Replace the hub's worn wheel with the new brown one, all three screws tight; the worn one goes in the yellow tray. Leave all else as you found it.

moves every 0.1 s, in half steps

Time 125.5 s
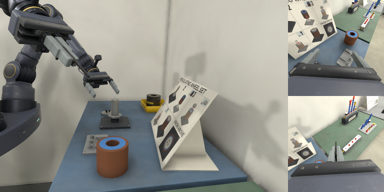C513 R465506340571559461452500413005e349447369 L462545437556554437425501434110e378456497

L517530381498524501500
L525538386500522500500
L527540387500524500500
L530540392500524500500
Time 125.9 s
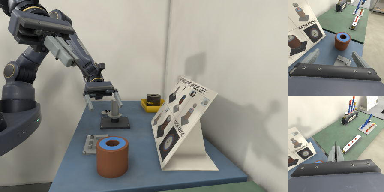C513 R465506340571559461452500413005e349447369 L468552414545554429416500446110e394464485

L530540392500522500500e561556424
L530538400500518500500e549556423
L526534411499512498500e540554431
L523526433e527542449
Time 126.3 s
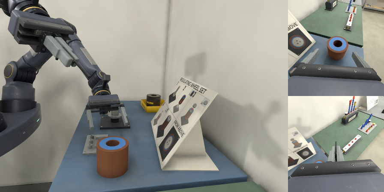C513 R465506340570559461452500413005e349447369 L475562390534555423409500459110e405476469

L514516458e517528468
L507506480500500500500e508514485
Le503506494
hold
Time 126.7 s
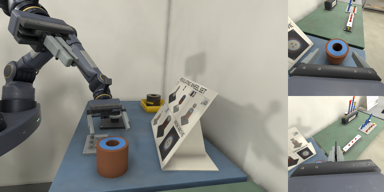C513 R465506340571559461452500413005e349447369 L477564386534555423409500459110e407480464

hold
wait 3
L498498505
hold
hold
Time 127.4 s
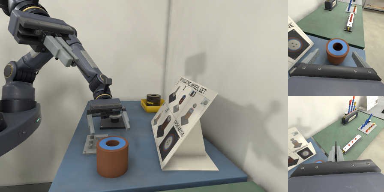C513 R465506340570559461452500413005e349447369 L477564386534555424409500459110e407480464

hold
L497504495
L500512487
L504524473
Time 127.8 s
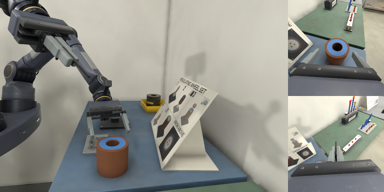C513 R465506340571559461452500413005e349447369 L477565385534555424409500459110e408481463

L508532464500502500500
L510538460
L511536462
L509528470
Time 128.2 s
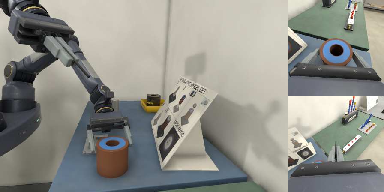C513 R465506340570559461452500413005e349447369 L480574375533555423408500460110e412490456

L507518480
L505512488
L502506495
hold
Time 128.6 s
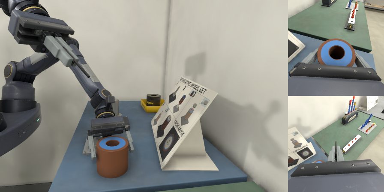C513 R465506340571559461452500413005e349447369 L481577373533555423408500460110e413494454

L498498501
L498498501500500500460
L498498501500500500460
L496498502500500500460
hold
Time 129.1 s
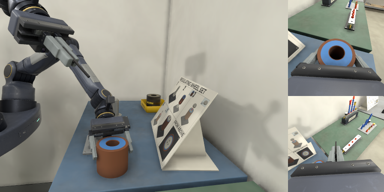C513 R465506340571559461452500413005e349447369 L481577372533555423408500460100e413494453

L499498503499500498460
L499498503499500498490
L499498503500500500490
L499498503500500500490
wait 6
L499486503
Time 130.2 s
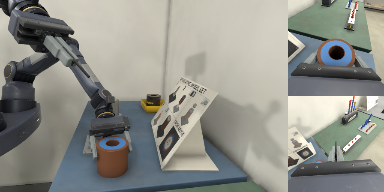C513 R465506340571559461452500413005e349447369 L481577372533555423408500460100e413494454

L499470503
L497436506499498498500
L494404510498498496500
L492394536499494498500
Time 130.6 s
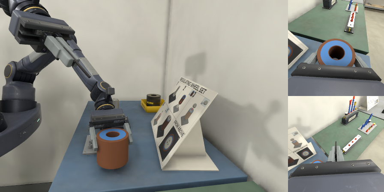C513 R465506340570559461452500413005e349447369 L481567374534556424409500459100e409487454

L492406561497490499500e462430534
L492424582496488497500e467438552
L489440593497490499500e470446562
L487446598499490498500e469450565
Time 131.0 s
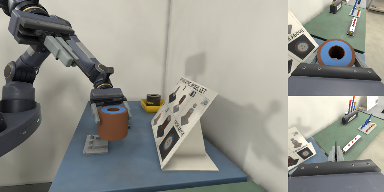C513 R465506340570559461452500413005e349448369 L479554388539555427412500453100e401473464

L486446601499488498500e465452562
L485448599499488498500e461458558
L487448598497488499500e459462554
L488448600496488497500e456464553
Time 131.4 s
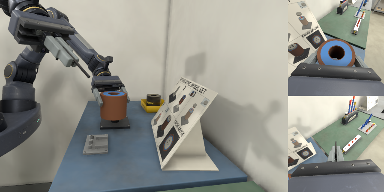C513 R465506340570559461452500413005e349447369 L476545409545556430416500446100e392463477

L487448598498490496500
L486452603499488498500
L486456601499488498500
L487464602499488498500
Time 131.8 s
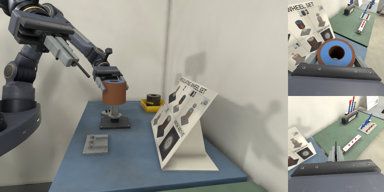C513 R465506340570559461452500413005e349447369 L474536434552555435422500437100e382456488

L487470605499490498500
L485480606499492498500
L486488603499492498500
L487498594
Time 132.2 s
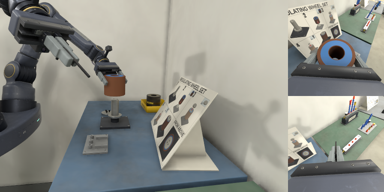C513 R465506340571559461452500413005e349447369 L471533454556556438426500433100e374454496

L488504582
L492510552
L495510525
L496504505
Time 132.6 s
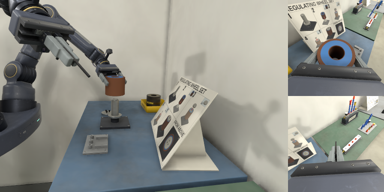C513 R465505340571559461452500413005e349447369 L469537469557555439427500432100e375455501

hold
hold
hold
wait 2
L497492499
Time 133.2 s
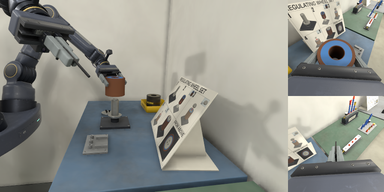C513 R465506340570559461452500413005e349447369 L469537469557555439427500432100e375455501

L497492499499500498500
hold
hold
L496498500
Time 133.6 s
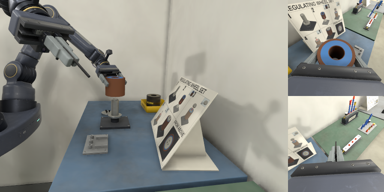C513 R465506340570559461452500413005e349447369 L469537468557555439427500432100e375455501

L496506500
L496514500
L496518500
L496518500e518508495
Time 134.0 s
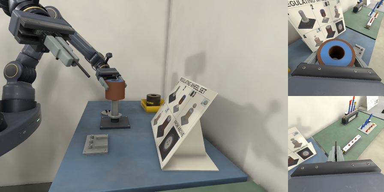C513 R465506340570559461452500413005e349447369 L469541468557555439427500432100e377457501

L496514500e516508496
L496506500
L494502501
L496500502
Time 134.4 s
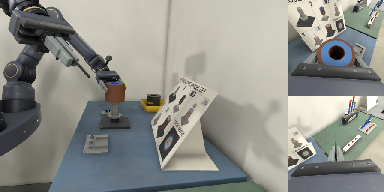C513 R465506340571559461452500413005e349447369 L469545468557555439427500432100e379458501

hold
hold
L496490500
hold
hold
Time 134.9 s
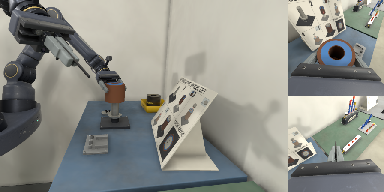C513 R465506340570559461452500413005e349447369 L469545468557555439427500432100e380458501

L496502502
L496514502
L496532500
L496546500
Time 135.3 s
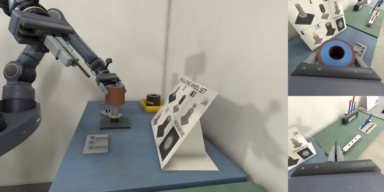C513 R465505340571559461452500413005e349447369 L469548468557555439427500432100e383460502

L496552502
L496548500
L496540500
L496526500
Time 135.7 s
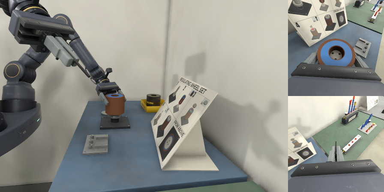C513 R465506340571559461452500413005e349447369 L469561468557555439427500432100e390465503

L496512500
L496502500
L496496500
hold
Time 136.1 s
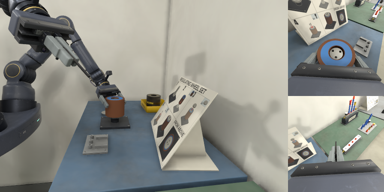C513 R465506340570559461452500413005e349447369 L469564468557555439427500432100e392467504

L496496500
hold
L497502499500500500510
hold
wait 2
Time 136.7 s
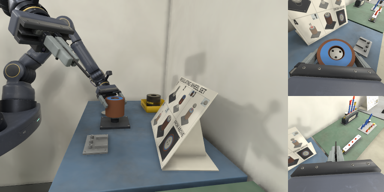C513 R465505340571559461452500413005e349447369 L469564468557554439427500432108e392467504

hold
hold
L495500503
L490498510
